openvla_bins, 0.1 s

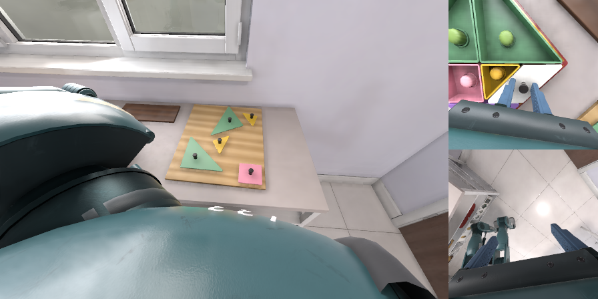R 461 235 83, 0 64 77, 77 49 -41, 110. L -417 -37 633, -5 53 84, 94 -26 22, 32. Base. Head 40 50. Camera 525, 0 -64 -77

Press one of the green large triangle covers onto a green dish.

128 128 128 128 128 128 255 128 127 127 128 128 128 75 128 128 128 128 128
